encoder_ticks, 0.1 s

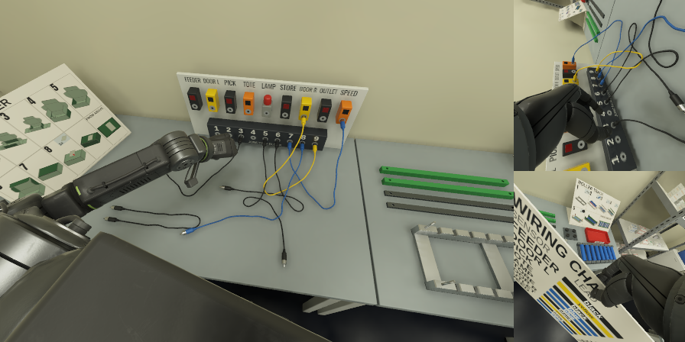R joints 42 112 -43 65 108 -72 -7, 288 -726 1273, -16 11 -98, 83 -52 -19, 0, tips 12 33 104, 18 43 105, 4 43 104, -11 41 102, -23 41 92. L joints -1 56 -18 121 31 -44 -26, 489 288 1008, 53 35 -77, -56 83 -1, 14, tips 13 -21 104, 12 -58 105, 6 -36 62, -8 -34 55, -18 -32 50. Torso joints 871. Base. Head 23 54. Camera 119 27 1531, 53 23 -81, 39 -92 0
2522,3327,1560,2790,3280,1229,1967,0,12,33,104,18,43,105,4,43,104,-11,41,102,-23,41,92,2041,2690,1845,3421,2400,1542,1753,14,13,-21,104,12,-58,105,6,-36,62,-8,-34,55,-18,-32,50,871,0,0,2048,2309,2668

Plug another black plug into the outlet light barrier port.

2521,3327,1562,2790,3280,1228,1967,0,13,62,88,15,22,93,4,37,101,-9,35,99,-23,41,92,1988,2516,1862,3442,2103,1419,1880,14,12,-20,104,12,-57,105,5,-37,62,-8,-34,55,-18,-32,49,871,0,0,2048,2309,2668
